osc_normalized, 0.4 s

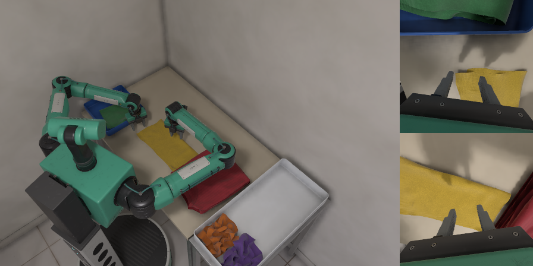R 560 -57 108, 0 0 -100, 21 -98 0, 45. L 527 193 55, -1 0 -100, 88 -48 -1, 54. Base. Camera -299 -758 1543, 52 33 -79, 54 -84 0

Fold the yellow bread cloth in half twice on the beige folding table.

[0.113, -0.038, 0.022, -0.002, 0.008, -0.297, 0.19, 0.016, 0.007, -0.097, 0.004, -0.006, 0.397, 0.01, 0.000, 0.000, 0.000]
